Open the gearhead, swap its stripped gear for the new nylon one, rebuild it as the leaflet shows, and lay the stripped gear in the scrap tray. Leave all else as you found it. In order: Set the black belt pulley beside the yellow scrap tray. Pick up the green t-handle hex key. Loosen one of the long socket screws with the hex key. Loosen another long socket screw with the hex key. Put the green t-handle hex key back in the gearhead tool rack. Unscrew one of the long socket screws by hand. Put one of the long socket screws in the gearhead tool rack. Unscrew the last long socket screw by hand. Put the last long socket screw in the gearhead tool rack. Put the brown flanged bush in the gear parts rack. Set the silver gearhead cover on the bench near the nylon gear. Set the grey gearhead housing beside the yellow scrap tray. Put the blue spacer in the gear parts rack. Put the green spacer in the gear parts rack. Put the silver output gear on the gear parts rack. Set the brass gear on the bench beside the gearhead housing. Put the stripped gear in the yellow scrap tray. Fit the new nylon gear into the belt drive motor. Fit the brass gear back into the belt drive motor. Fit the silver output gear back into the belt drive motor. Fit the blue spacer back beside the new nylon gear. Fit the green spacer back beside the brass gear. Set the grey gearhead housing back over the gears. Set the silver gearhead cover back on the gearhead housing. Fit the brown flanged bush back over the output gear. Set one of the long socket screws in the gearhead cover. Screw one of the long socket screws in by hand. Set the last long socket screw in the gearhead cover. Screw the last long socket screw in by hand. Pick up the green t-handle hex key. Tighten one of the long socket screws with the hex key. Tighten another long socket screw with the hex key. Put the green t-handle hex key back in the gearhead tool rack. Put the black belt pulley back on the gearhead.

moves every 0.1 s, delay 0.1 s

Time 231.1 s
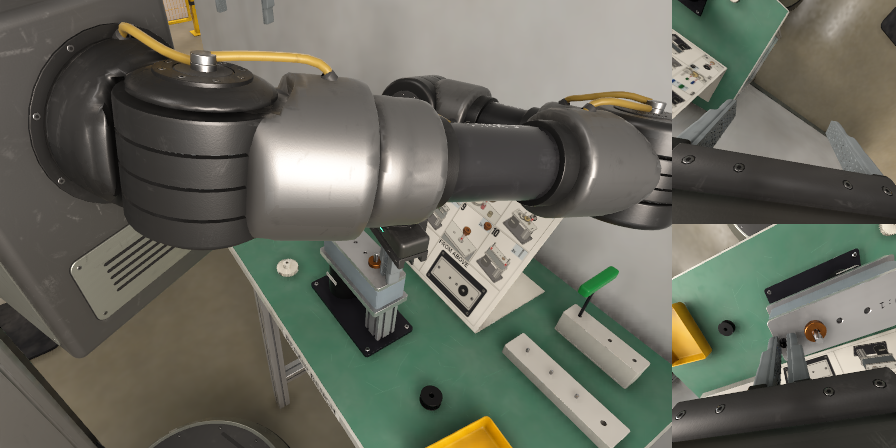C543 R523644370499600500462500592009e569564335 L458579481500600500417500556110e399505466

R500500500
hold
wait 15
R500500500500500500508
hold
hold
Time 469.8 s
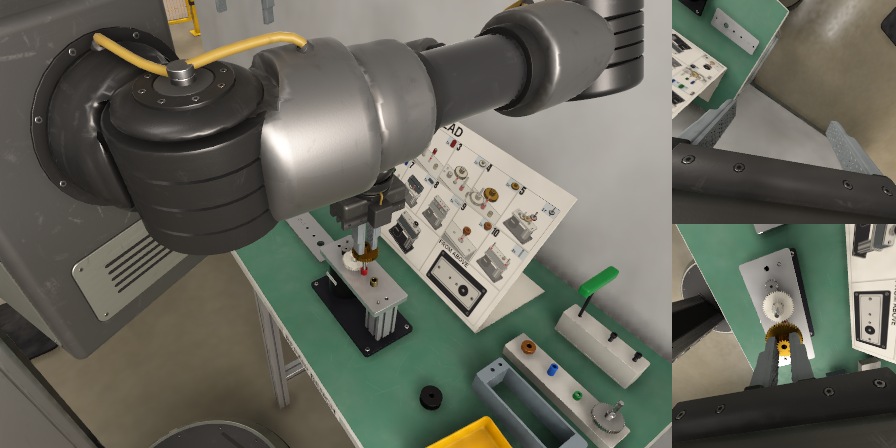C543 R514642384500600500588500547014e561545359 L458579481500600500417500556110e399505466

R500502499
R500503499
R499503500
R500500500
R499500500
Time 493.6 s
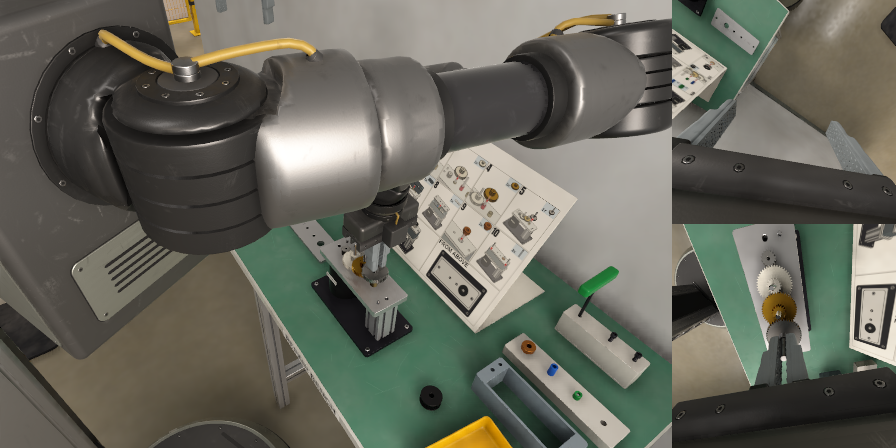C543 R518646378499600502584500555007e566550349 L458579481500600500417500556110e399505466

R500502500
hold
R500502500
hold
R500502500501500500500
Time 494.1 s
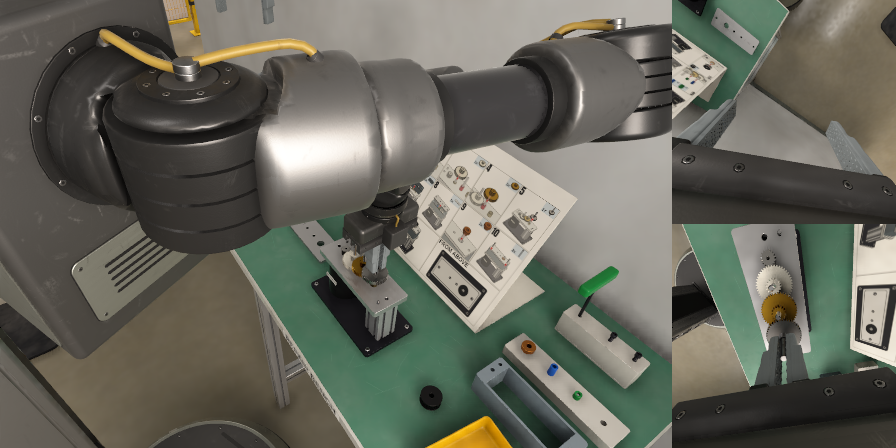C543 R518647378499600503584500555007e566551349 L458579481500600500417500556110e399505466

R500503500
hold
hold
R500502501
hold
hold
R500500500500500500500
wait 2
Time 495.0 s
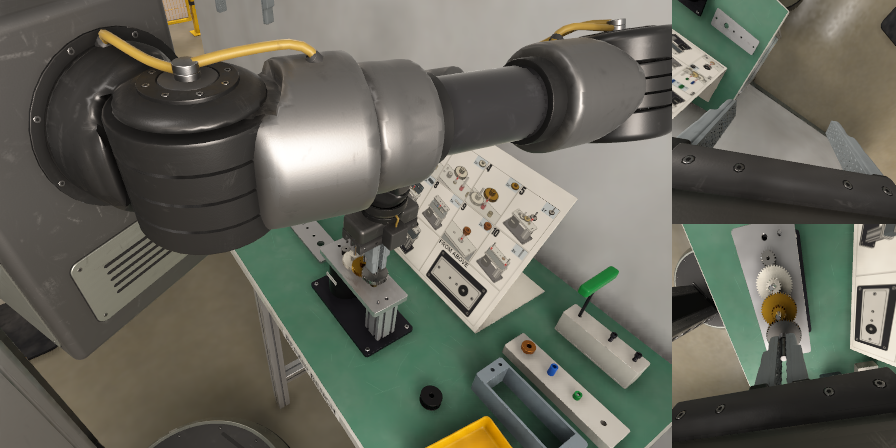C543 R518647378499600503584499555007e566551348 L458579481500600500417500556110e399505466

hold
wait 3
R500500501499500499500
R499500501498500499500
hold
R499499501499500499500
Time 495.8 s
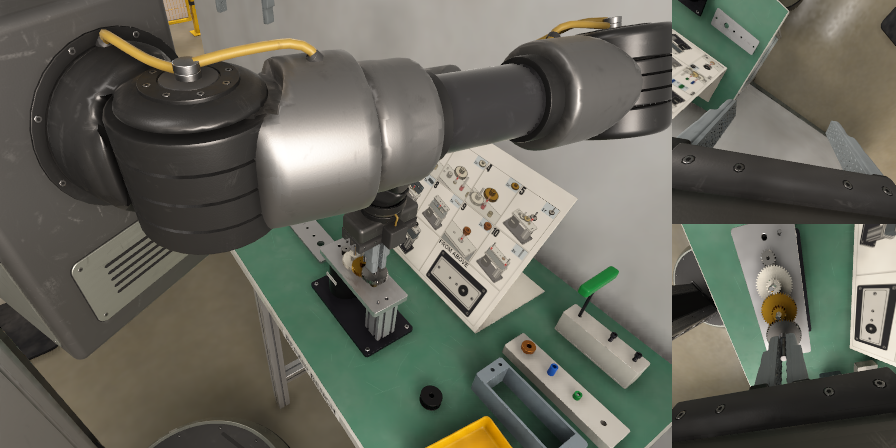C543 R518647378500600501584500555007e566551350 L458579481500600500417500556110e399505466

hold
hold
hold
R500500501500500500517
hold
hold
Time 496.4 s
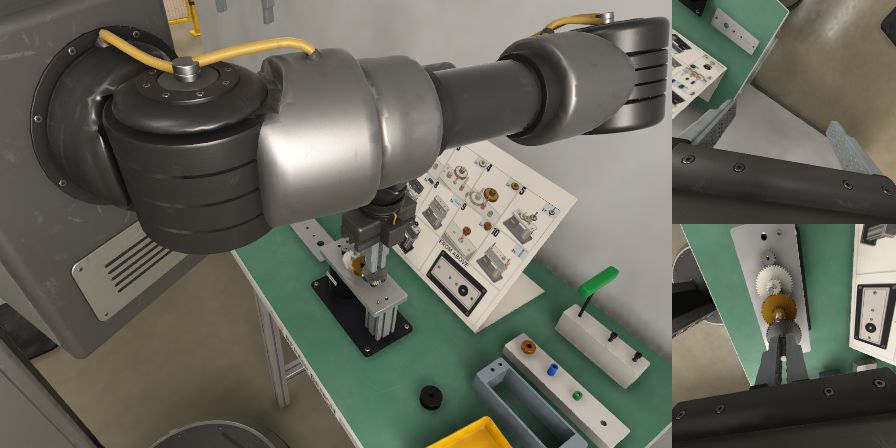C543 R518647378500600500584500555007e565551352 L458579481500600500417500556110e399505466

hold
hold
hold
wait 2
R499494499
R499487499
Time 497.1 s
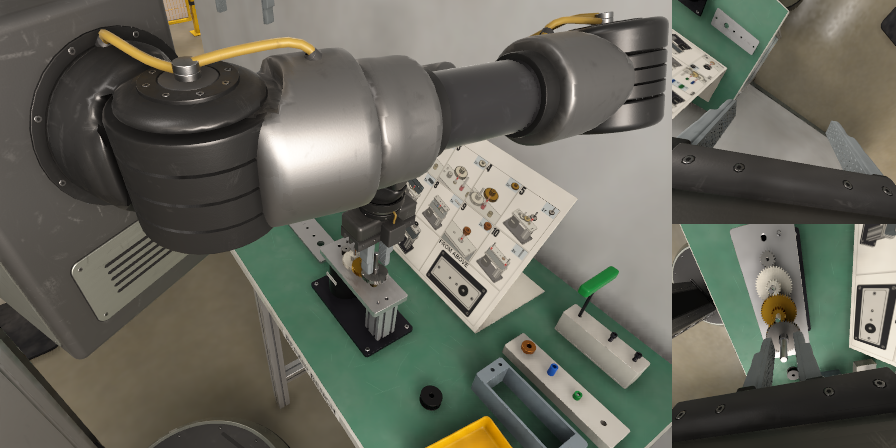C543 R518647378500600500584500555024e565551352 L458579481500600500417500556110e399505466

R500480500
R501477500
R502474499
R506475497500501501500
R514483494
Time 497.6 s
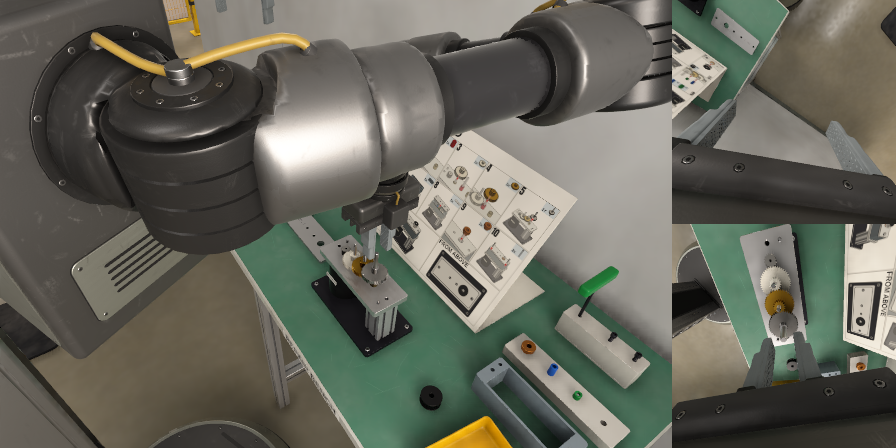C543 R518636378500600501584499555024e565543351 L458579481500600500417500556110e399505466

R523493490
R535502485499500500500
R544505482e514500453
R549507479e512501448
R551508479e509503448
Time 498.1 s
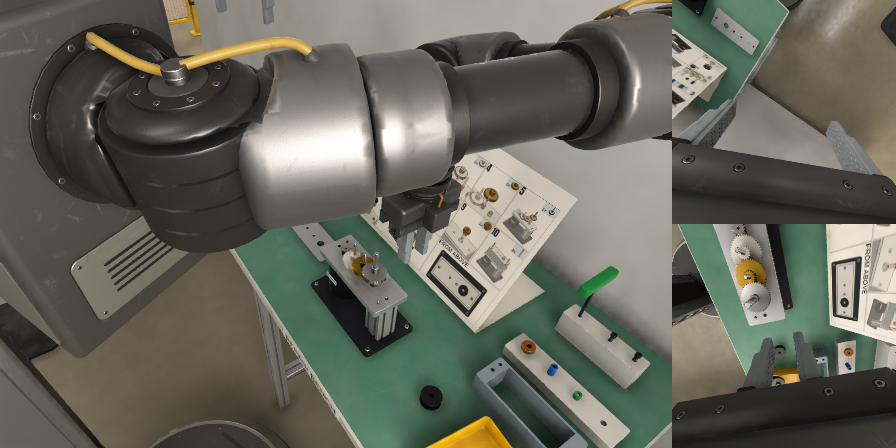C543 R534634371500600500584501554024e571540334 L458579481500600500417500556110e399505466

R551509478e506506450
R551508479e504504454
R551508478500501499500
R551507478
R551508478
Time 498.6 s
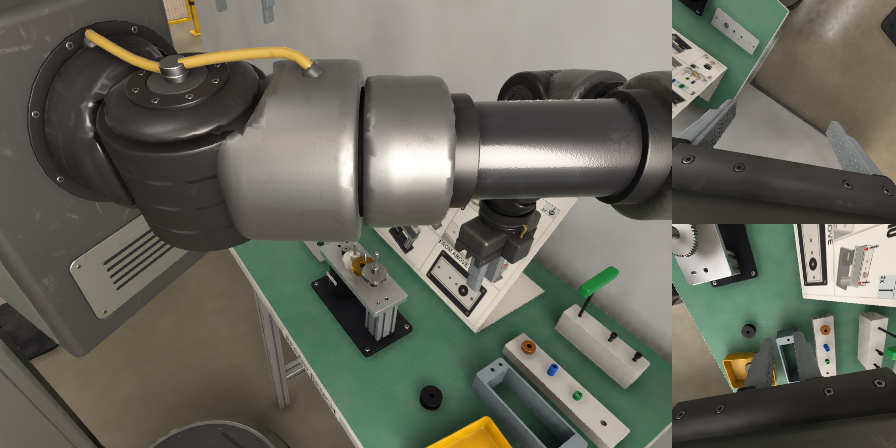C543 R559638360500600500584500554024e574542310 L458579481500600500417500556110e399504467

R551508479
R550508480500501500500
R547510481
R541517483
R533526486
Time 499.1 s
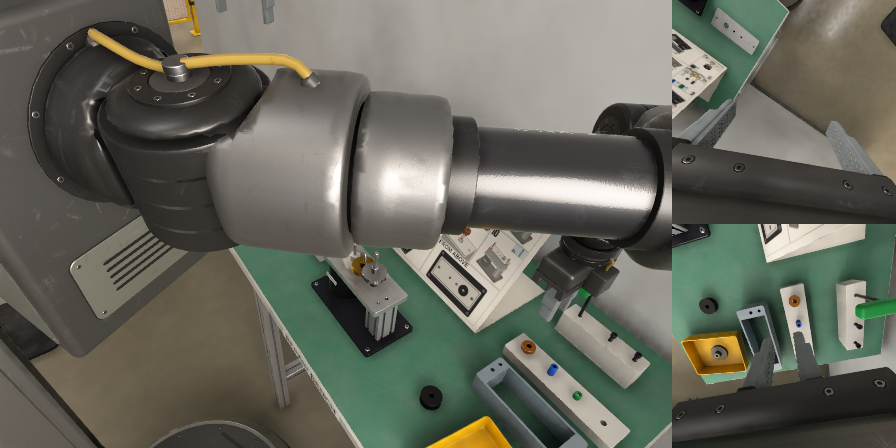C543 R584643350499600500585501553024e573545298 L458579481500600500417500556110e399505467

R522536491
R511541496e501515514
R504543499
R501540501
R499533501
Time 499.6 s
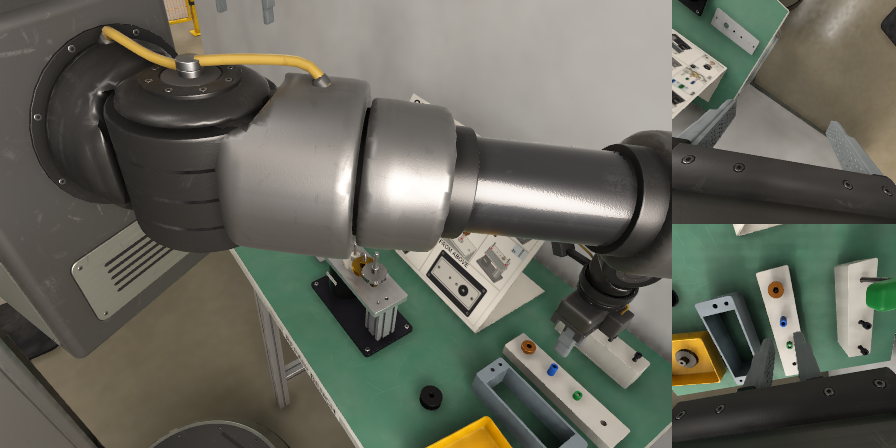C543 R592662346499600500585501553024e573552303 L458579481500600500417500556110e399505467

R498524500
R499515499
R499509500
R500506500
R500505500
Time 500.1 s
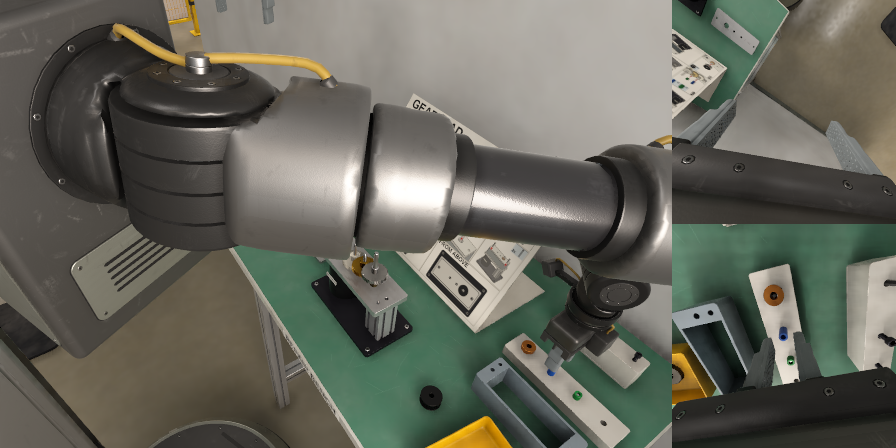C543 R592671347500600500585500553024e573558307 L458579481500600500417500556110e399505466

R500504500
hold
R499500500
hold
hold
